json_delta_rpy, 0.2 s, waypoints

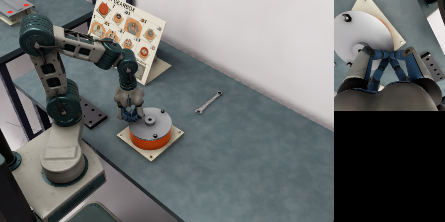R 367 -9 957, 0 0 -100, -3 100 0, 10, tips 0 -15 155, 13 0 155, 0 14 156, -16 0 157. Base. Camera -242 -740 1966, 52 46 -72, 67 -74 0

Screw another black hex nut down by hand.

{"arm": {"position": {"x": 0.0, "y": 0.1, "z": 0.0}, "rotation": {"roll": 0.0, "pitch": -0.1, "yaw": 30.5}, "grip": 0.06, "thumb": {"thumb_x": 0.0, "thumb_y": 0.7, "thumb_z": 0.5}, "index": {"index_x": -0.7, "index_y": 0.0, "index_z": 0.0}, "middle": {"middle_x": 0.0, "middle_y": -0.5, "middle_z": -0.2}, "ring": {"ring_x": 0.0, "ring_y": 0.0, "ring_z": -1.0}}}
